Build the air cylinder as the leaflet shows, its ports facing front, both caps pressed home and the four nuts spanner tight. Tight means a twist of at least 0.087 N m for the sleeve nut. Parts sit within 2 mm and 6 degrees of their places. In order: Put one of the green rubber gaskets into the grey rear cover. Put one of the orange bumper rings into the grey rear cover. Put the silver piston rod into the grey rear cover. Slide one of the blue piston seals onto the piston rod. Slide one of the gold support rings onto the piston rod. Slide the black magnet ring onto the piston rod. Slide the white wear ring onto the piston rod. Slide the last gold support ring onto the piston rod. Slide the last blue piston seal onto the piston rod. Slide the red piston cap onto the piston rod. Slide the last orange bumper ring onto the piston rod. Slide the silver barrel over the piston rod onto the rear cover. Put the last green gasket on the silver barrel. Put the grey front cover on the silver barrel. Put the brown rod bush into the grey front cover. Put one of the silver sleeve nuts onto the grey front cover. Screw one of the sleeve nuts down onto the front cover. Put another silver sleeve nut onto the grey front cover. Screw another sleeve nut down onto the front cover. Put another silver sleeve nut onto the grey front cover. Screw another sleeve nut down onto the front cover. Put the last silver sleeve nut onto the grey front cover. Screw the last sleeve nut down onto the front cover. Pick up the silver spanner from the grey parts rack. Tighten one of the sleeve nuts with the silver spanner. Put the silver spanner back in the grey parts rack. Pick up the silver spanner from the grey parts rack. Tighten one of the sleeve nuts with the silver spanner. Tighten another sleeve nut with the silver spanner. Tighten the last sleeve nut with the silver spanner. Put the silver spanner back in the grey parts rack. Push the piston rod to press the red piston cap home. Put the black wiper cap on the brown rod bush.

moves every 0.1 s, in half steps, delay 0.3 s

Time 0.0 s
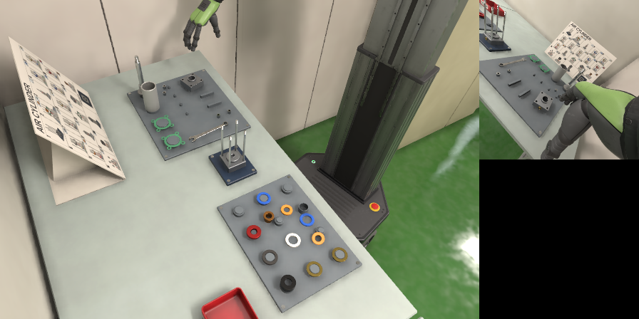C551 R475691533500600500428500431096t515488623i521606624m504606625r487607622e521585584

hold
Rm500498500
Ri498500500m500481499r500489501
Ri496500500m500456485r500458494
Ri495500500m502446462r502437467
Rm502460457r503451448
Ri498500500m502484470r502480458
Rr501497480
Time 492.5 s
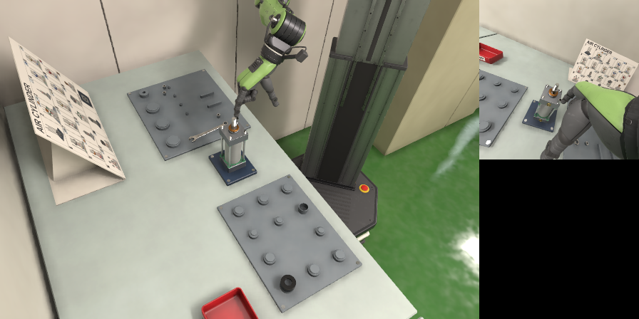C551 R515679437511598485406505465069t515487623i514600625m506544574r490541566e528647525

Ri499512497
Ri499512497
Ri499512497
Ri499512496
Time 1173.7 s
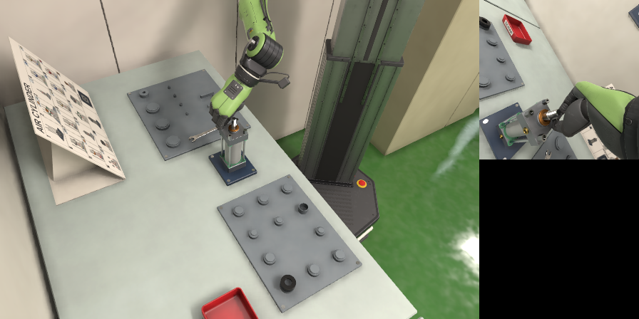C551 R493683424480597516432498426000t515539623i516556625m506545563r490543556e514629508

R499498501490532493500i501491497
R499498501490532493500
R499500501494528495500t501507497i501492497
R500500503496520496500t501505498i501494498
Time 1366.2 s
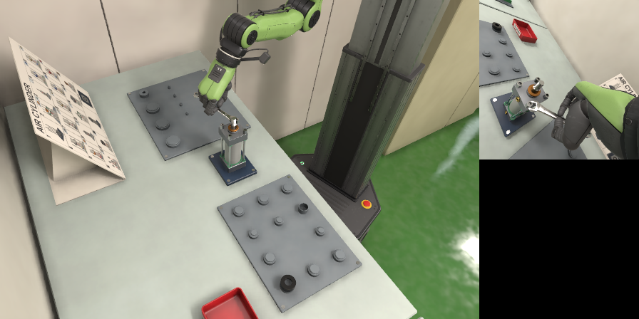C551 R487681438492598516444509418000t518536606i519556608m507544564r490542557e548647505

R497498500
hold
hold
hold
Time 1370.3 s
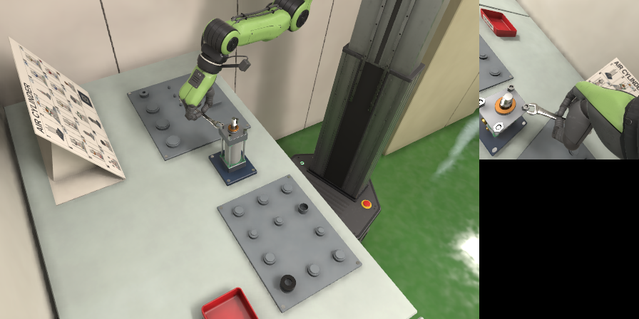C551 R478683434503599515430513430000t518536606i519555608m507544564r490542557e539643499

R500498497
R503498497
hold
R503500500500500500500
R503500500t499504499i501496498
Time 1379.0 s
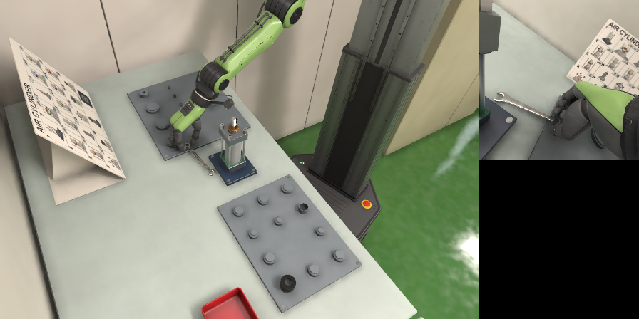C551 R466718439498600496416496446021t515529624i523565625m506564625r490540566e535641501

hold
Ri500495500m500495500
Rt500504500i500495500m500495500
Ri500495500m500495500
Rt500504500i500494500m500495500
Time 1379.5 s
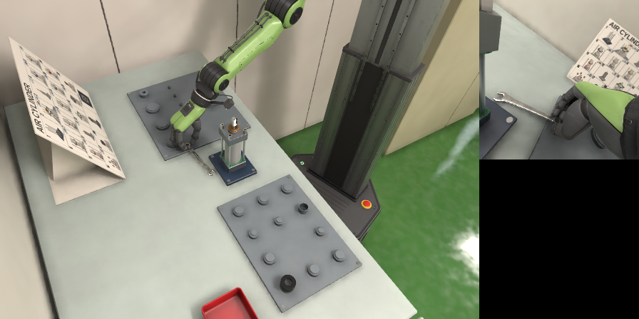C551 R466718439498600496416496446013t515532624i524560625m506560625r490540566e535641501

Rt500502499i500498499m500499499
R499502501t501508497i499497498m500498498r500500499
R499500501t501514495i499495497m500496497r500500497
R497496500t501514496m500495498
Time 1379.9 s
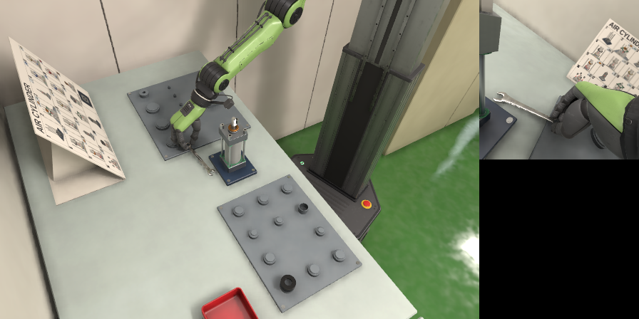C551 R466718439498600495416496446009t515532625i524556626m506556626r490540566e535641501

R496492502i498494498m500494497r500500497
R497490503501500501500m499493497r500500497
R499490501t500506498i499496499
R497488500t500503499m500494498r500500497
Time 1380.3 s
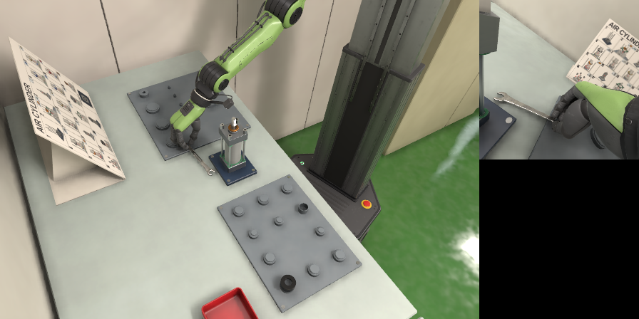C551 R465718439498600496416496446002t516538623i524555624m506557625r490540562e535642502

R499488501t499503499m500496498
R500490503t500503499r500501497
R500492503t500505499i500497500m500499500
Rt500498502i501499501m501500502r500500508
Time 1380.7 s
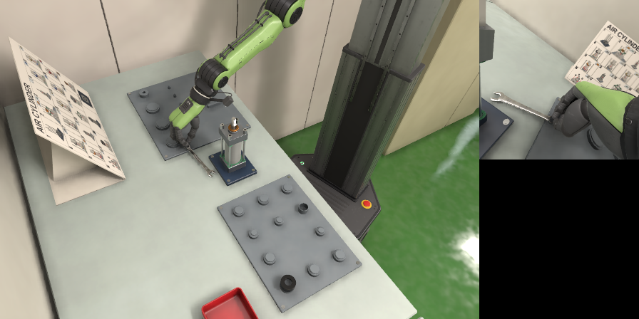C551 R465715439498600496416496445000t516541622i523552624m506551623r490540559e535642503

Ri501498501r500499509
Rt500500502m500499502
Rt500503501
Rt500503500m499500500
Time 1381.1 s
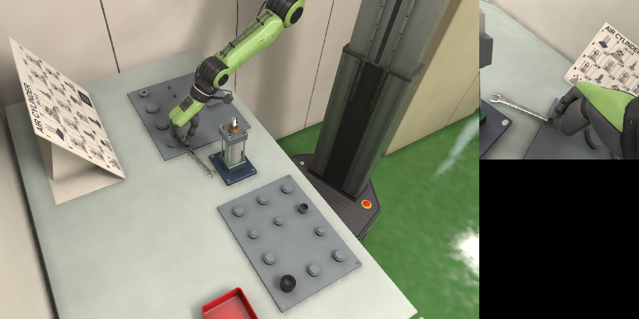C551 R465714440498600496416496446000t515540624i524551625m506552625r490540564e535642504

Rt500501500i499500500m500501500
R504500501501500499500t500498500i500503500m500504500
R506502500t500494500i501508501m501507500
R506504500t500490500i500512500m500510500
R503506497t500494500i499506500m500505500
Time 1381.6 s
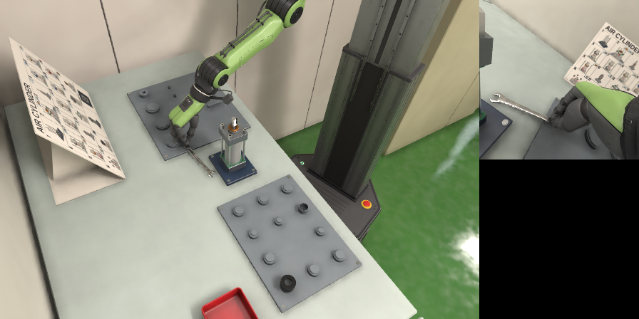C551 R465715440498600496416496446000t515541625i524551626m506552626r490540566e535642504

R503510497t500494500i499505500m500505500
R503512497i500503500
R501512499500500500500
R501510499
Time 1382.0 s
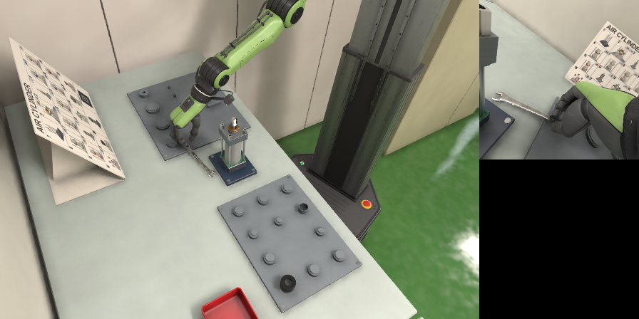C551 R466716440498600497416497445013t515533625i524561626m506561626r490540566e536642503

R500508500
R500508500500500500500
hold
hold
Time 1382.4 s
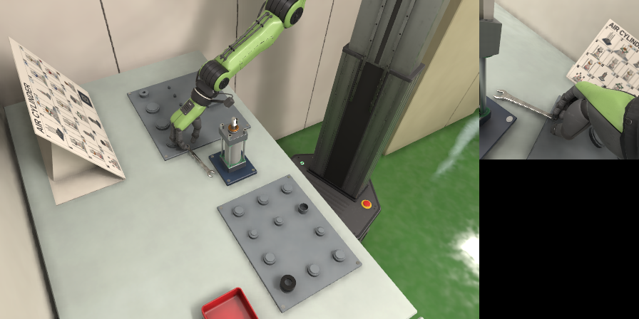C551 R466718439499600496416497445019t515530625i524563626m506563626r490540566e535642502

R500502500
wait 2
Rt500507500i500494500m500495500
hold
Rt500507500i500493500m500494500
Rt500502499i500498499m500494499
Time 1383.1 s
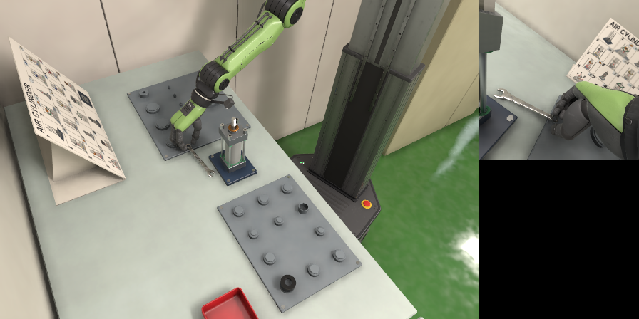C551 R466718439499600497416497445019t515530625i524564626m506563626r490540566e535642502

Rm500494500
Rm500495500
Rt500504499i499497499m500500499
Rt501507499i499496499m500500499r500500498
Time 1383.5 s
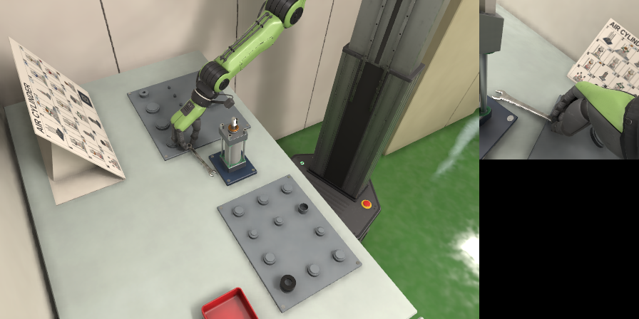C551 R466718439499600497416497445009t515533625i524559626m506555625r490540566e535642502

Rr500500497
Rr500500497
R502502504r500500497
R505502507499502499500r500501498
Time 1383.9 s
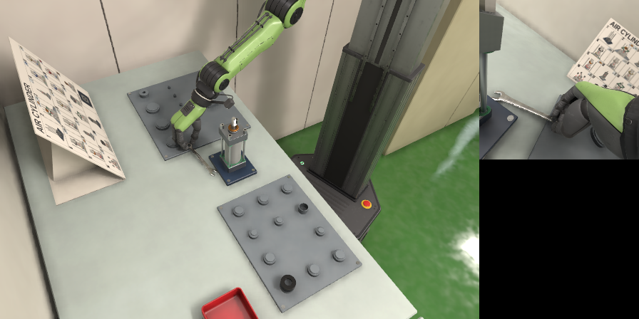C551 R466718439499600497416497445007t515534625i524559626m506553624r490540565e535642502

R506502511499504499500t500504499r500501498
R505500515499504499500
R504500517499506499500
R500502518499506499500
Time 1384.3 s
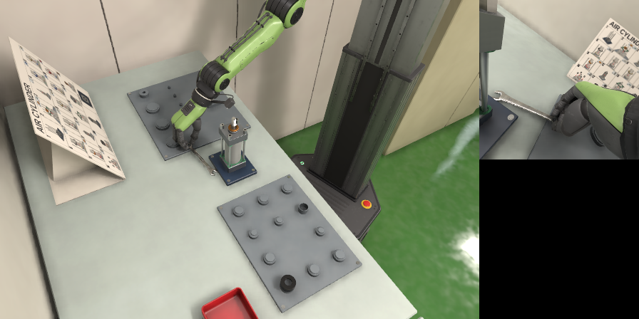C551 R467718440499600496416497446006t515536625i524560626m506553625r490541562e536642503

R497502519499506499500
R495502520499506499500
R495502520499506499500
R495502520499506499500
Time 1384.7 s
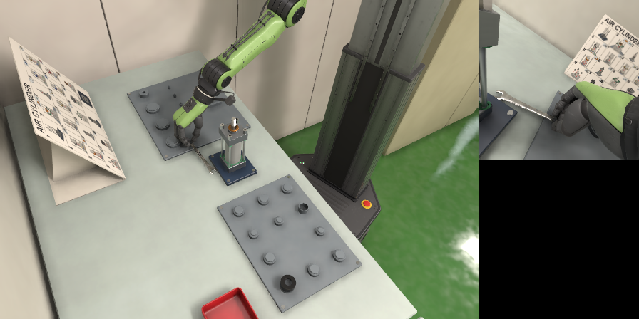C551 R467718443500600495414497450006t515535625i524560626m506553625r490541561e537643506

R497502519499506499500
R498502517499506499500
R497500516500504500500
R495500514500504500500
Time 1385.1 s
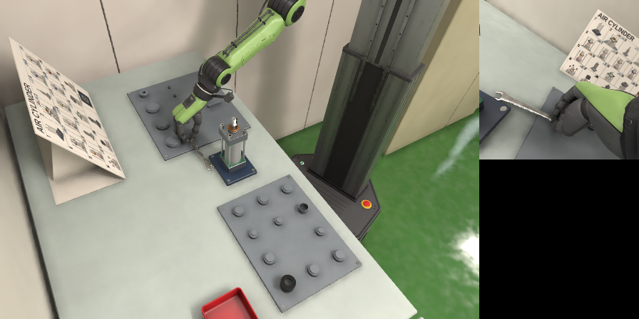C551 R467718447500600494412497453006t515535625i524560626m506553625r490541561e537644509

R496500510
R497502506
hold
hold
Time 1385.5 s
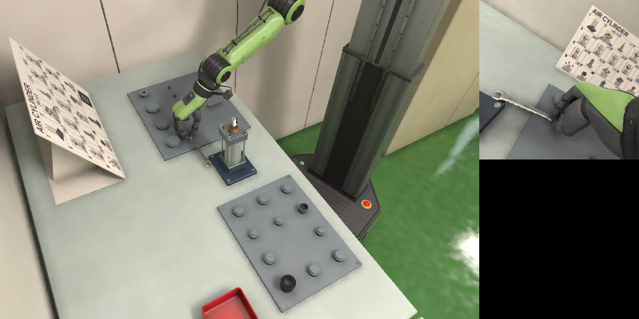C551 R466718450501600493410497457006t515535625i524560626m506553625r490541561e537644512

hold
Rt500502500i500498500
Rt500501500i500501500
Rt500498500i500501500m500502500
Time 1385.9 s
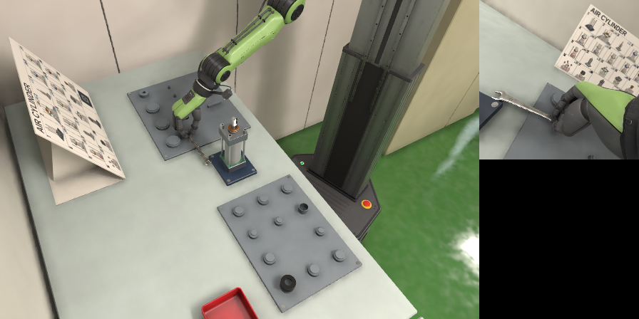C551 R466718451500600493410497457006t515535625i524560626m506553625r490541561e537644512

Rt500497500i500502500m500503500
Rt500495500i500503500m500505500
Rt500494500i499504499m500508500r500500501
Rt500494500i499502499r500499503
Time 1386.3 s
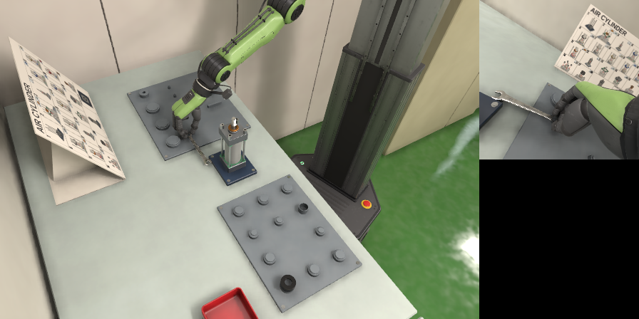C551 R466718451500600493410497457008t515535625i525562626m506555625r490541561e537644512

Rt500495500i499499500m500504501r500499504
Rt500496500i500498500
R500500500r500500502
Rm500501500
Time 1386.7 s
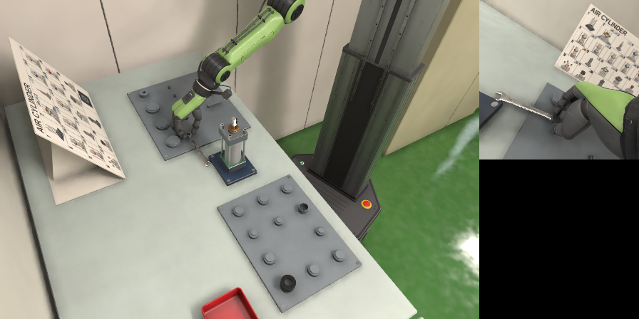C551 R466719451500600493410497457018t515531624i524565626m506562625r490540563e537644512

Rt499499500r500500501
Rt500501500
Rt500503500i500498500m500499500
Rt500504499m500498499r500500498
R501500499t500504499r500500497
R501500499500498500500t500500501i500501500m500501500r500500501
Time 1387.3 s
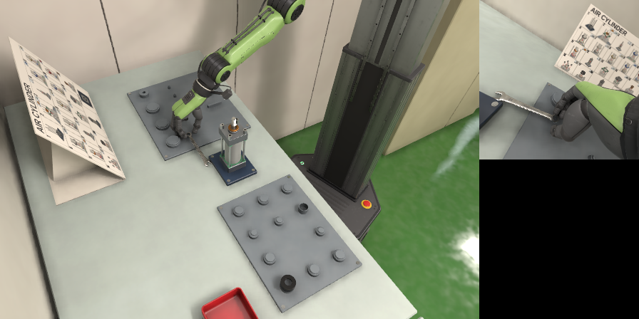C551 R466719451500600493410497457019t515529624i524563625m506563625r490540566e537644512

R503500497501496501500t500499501
R504500496501494501500
R505500494501496501500t500498500i500501500
R503502494501496501500
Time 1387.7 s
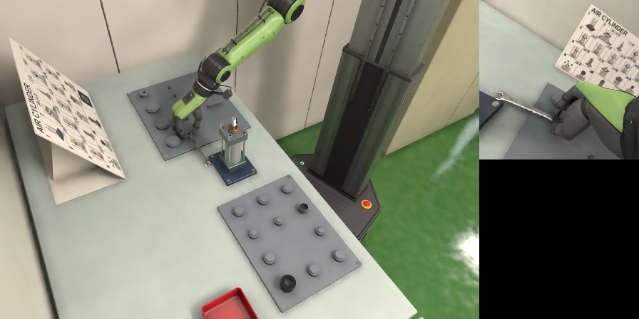C551 R466719451500600494410497456016t515532624i524562625m506563625r490540566e537644512

hold
hold
hold
Rt500504500i500495500m500496500
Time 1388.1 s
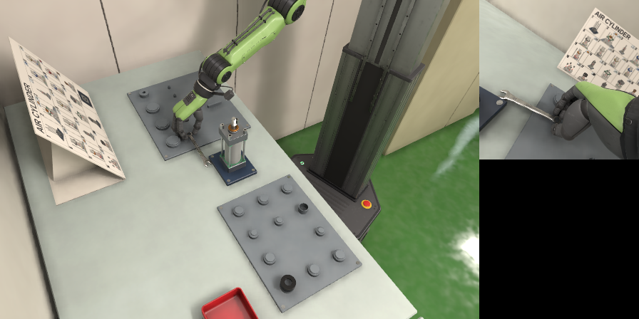C551 R466719450499600495412497453018t515530624i524563625m506563625r490540566e538644511

hold
Rt500504500i500494500m500496500
Rt500504500i500494500m500496500
R499502501t501500500i500499500m500496500
Rt501501500i499498499m499500500
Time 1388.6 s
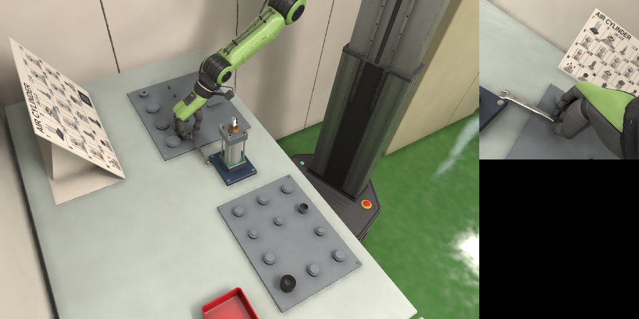C551 R467718450499600495412497453011t515533624i524559626m506559625r490540566e538644511

Rt501509498i499494498m500498499r500500499
Rt502517495i498490497m500494497r500500497
Rt502523491i498488495m500491495
Rt502521492i497488495r500500497
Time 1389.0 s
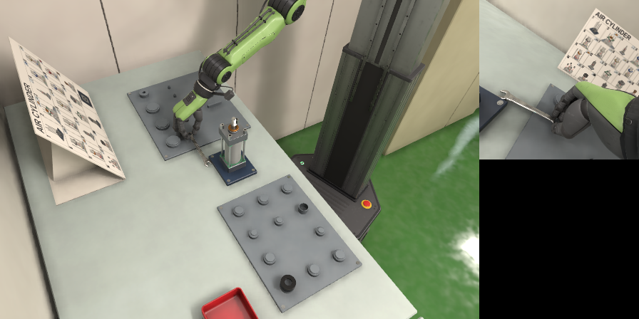C551 R467718450499600495412497453010t515533625i524557626m506558625r490540566e538644511

Rt502521492i497487495m499491496r500500497
Rt502519493m499490496r500500497
Rr500500497
hold
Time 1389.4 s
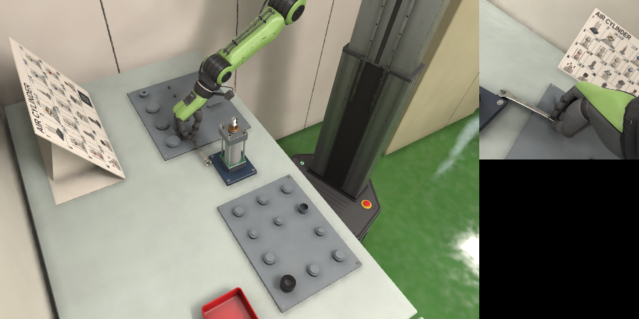C551 R467719450499600495412497453005t515536624i524556625m507557625r490540563e538644511

Rr500501497
Rt501515495i497491497m500494497
R500500500t501512496i497492497m500495497r500501498
R501500501t500509497i498493498m500496498r500501499
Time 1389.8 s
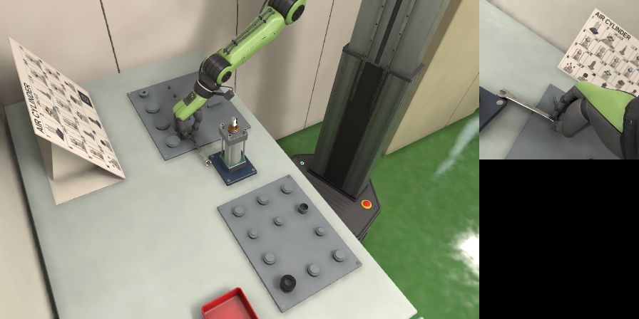C551 R466718450499600495412497453005t515536624i525555626m506556625r490541559e538644511

R502502504t500508498i498494498m500497499r500501499
R500502508t500506498r500501499
R502502513503500500500i499495498m500498499r500501500
R502502518t500506498r500500501
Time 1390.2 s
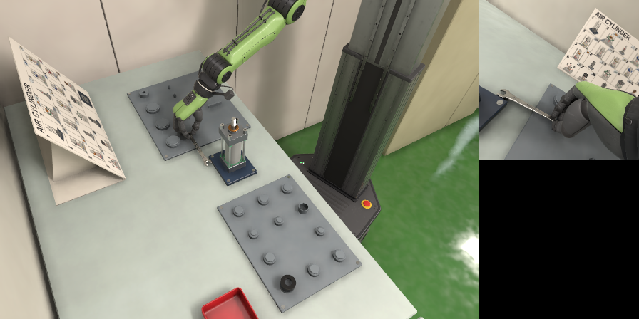C551 R467718450499600495412497453006t515535624i524556626m506557625r490542556e538644512

R503500521501500501500t500506499
R503500524501500501500t499505499r500499502
R504502525501500501500i498496499m500499500
R503502527501502501500r500499502
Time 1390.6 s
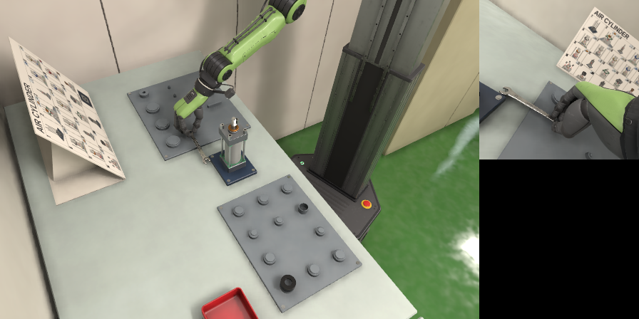C551 R467718453499600496412497453006t515535624i525556626m506556625r490543557e538645513

R504502528503502500500
R504502528503500500500t499502499i500497499
R506502527501500501500t501500500i501500500m500500499r500501499
R504502525501500501500t501500500
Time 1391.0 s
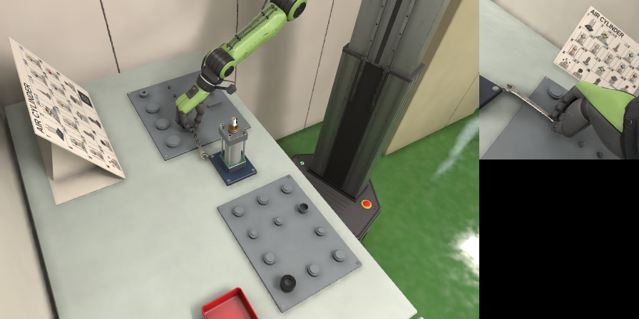C551 R468718459498600497411497454007t515534625i524556626m506557625r490541559e540645519

R503500524
R501500520503500500500
R501502517
R501502511i499500500m500500501
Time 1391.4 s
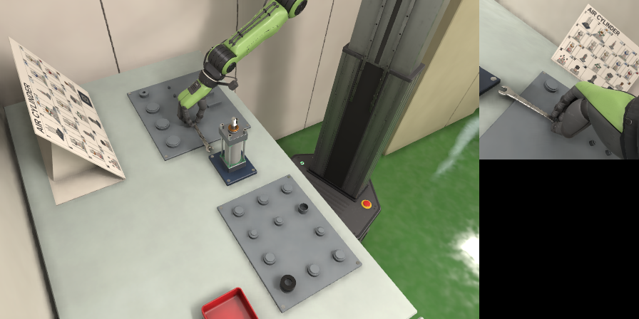C551 R468718464497600498411496454009t515533625i525557626m506557625r490542558e541646523

R500502506500500500500
hold
hold
hold
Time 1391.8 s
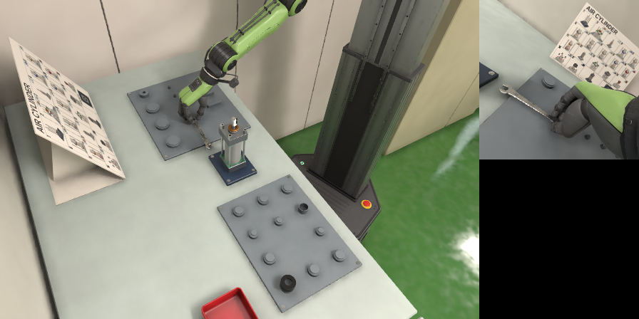C551 R469718467496600499411496455009t515533625i524557626m506557625r490542558e542646526

Rt500495500i500510499m500507500r500499501
Rt500494500i500511499m500508500r500498504
Rt499494500i499508499m500508500r500499505
Rt499494500i500501500m500502500r500499505
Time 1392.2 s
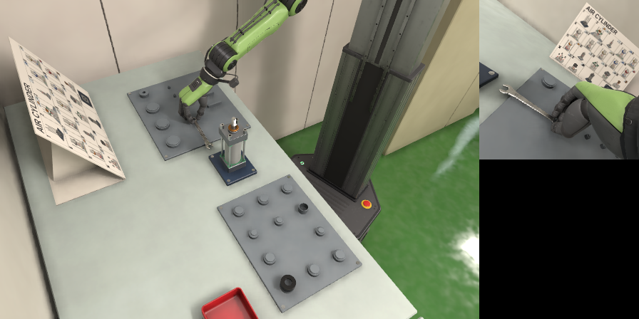C551 R469718467496600499411496455011t516533625i524559626m506558625r490542558e542646526

R500498500501500499500i500497500r500500504
R500494500504502498500
R500486497505502497500t500496500i500501500m500501500
R500476494t500501500i500501500
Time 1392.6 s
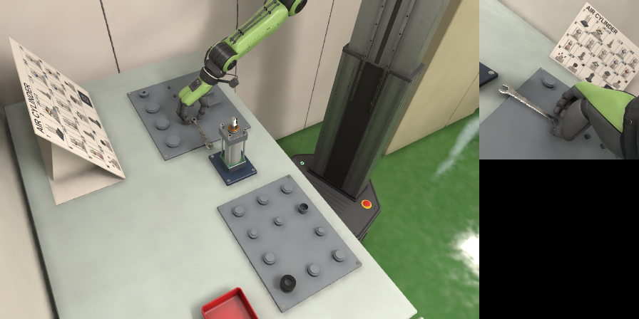C551 R469718467497600500411497455022t515528624i524566625m506565625r490540565e542646526

R505466491t500494500i500509500m500509500
R512458487500500500500t500493500i500510500m500510500
R519454479499500499500t500494500i500507500m500507500
R522456469496500499500t500489500i500511500m500511500
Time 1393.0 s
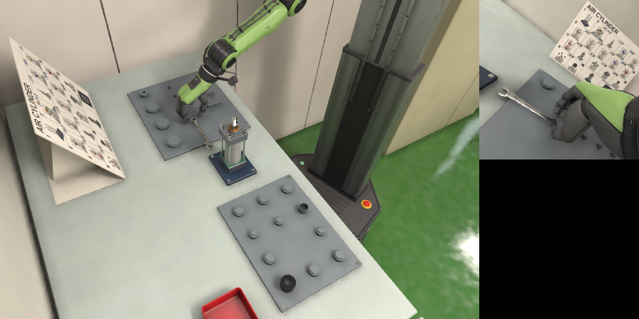C551 R469714466498600502410500456027t515525624i524567625m506567625r490541566e542646526

R524464468494500497500t500494500i500505500m500505500
R521474471496500496500t500488500i500511500m500511500
R516486479t500489500i500511500m500511500
R509494490499500499500
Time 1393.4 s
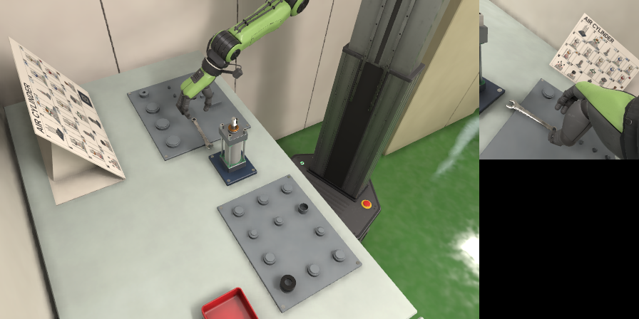C551 R473705461499600500411499455051t515514624i524580625m506580625r490541566e544646526

hold
Rm500501500
hold
hold
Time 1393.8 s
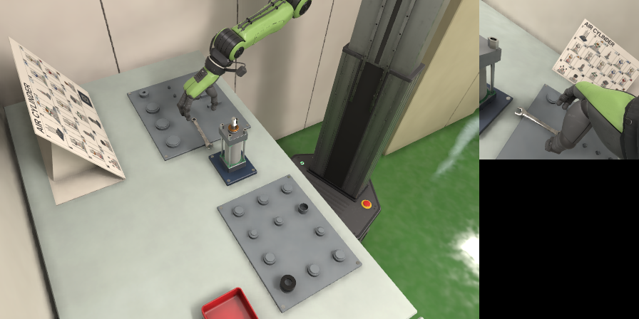C551 R475703458501600498410500455072t514503624i524591625m506591625r490541566e545647525

Rt501497500i498504500m499490498
Rt501492500i495509500m498469485
Rt500488499i493512499m499456462
Rt500489499i494510498m501468456
Rt500493499m501486471
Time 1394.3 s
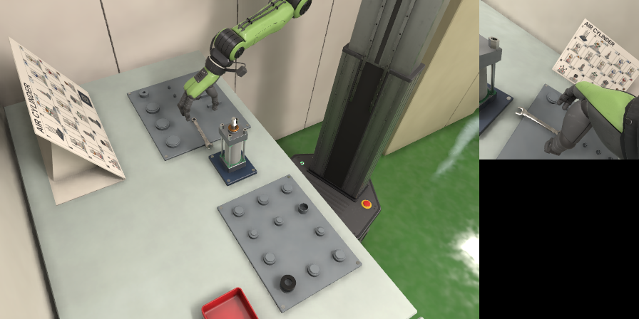C551 R475703458501600498411500455072t515499624i522596626m505576621r490541566e545647525

Ri498501499m501497489
Rm501499494
hold
R497500503m500500497 B500500501
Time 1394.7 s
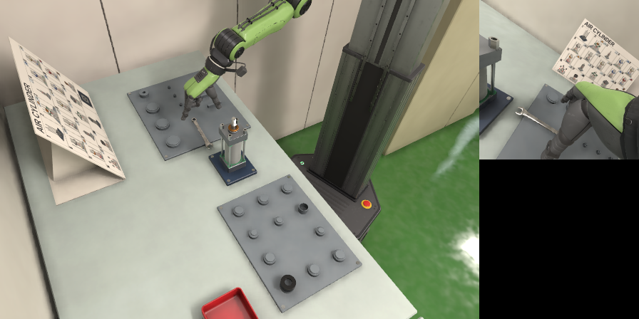C551 R475703458501600498410500455071t515488623i516603625m506544579r490541566e545647525

R496500507500502500500 B500500505
R498500509 B500500510
R499500507500502500500 B500500513
R497500506 B500500512
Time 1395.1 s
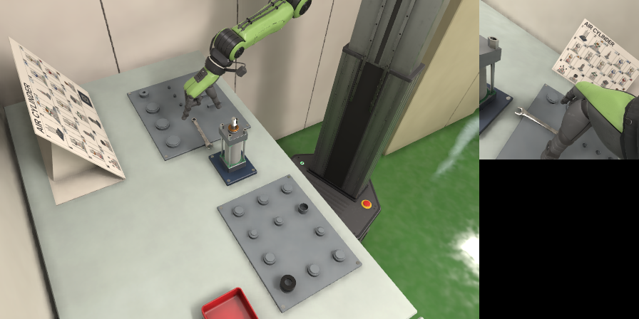C551 R475703458501600498410500456070t515488623i515601625m506543574r490541566e545647525

R496500507 B500500508
R495500512500502500500
R495498514500504500500
R496498513
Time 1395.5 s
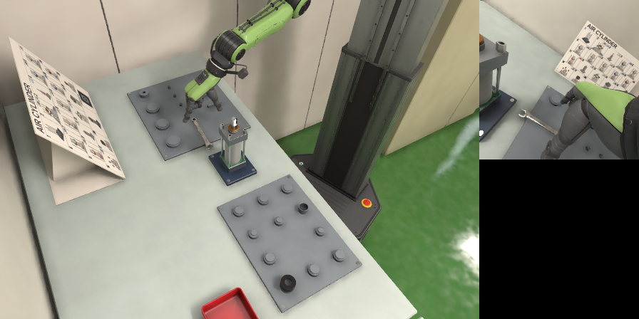C551 R476703455501600499411500454070t515488623i515601625m506543574r490541566e544647524

R498500509500502500500
R499500504
hold
hold
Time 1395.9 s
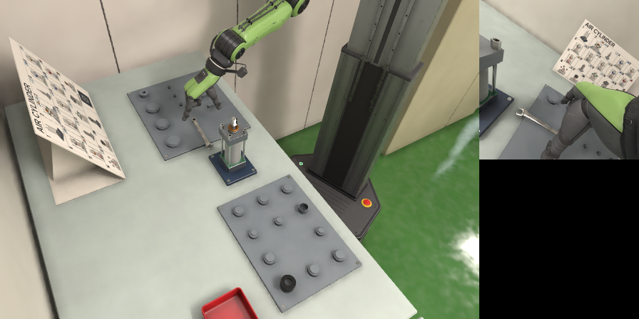C551 R476703458501600499410500456070t515488623i515601625m506543574r490541566e543646526

R498500514500502500500t500507501i500496500
R496502529501504501500t500512501i500492500
R494502548502506504500t500513501i500492500
R492500563502508504500t500504501i500501500
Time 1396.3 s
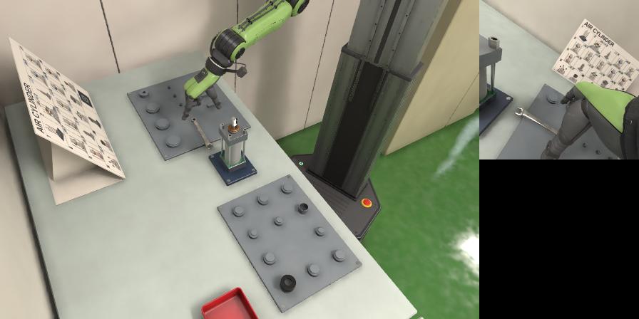C551 R475703458501600499410500456069t515488623i515601625m506543574r490541566e543646526

R491500576502510504500t500503500i500502499
R492500581502512504500t500505497i500493494
R495502584500512503500t500510490i500492494
R496502582500512503500t500512484i500490486
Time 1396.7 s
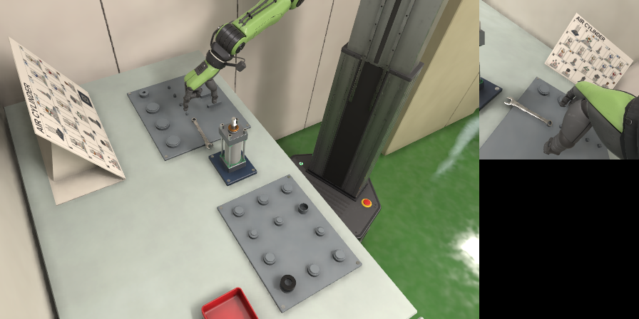C551 R474703471498600500408498461054t515500625i515595626m506543574r490541566e543644538

R497502584501514501500t501509486i501490486
R499504582500514500500t500506491i501490489
R502506582500516500500t500504497i500497496
R500506584500516497500t501507499i501494499
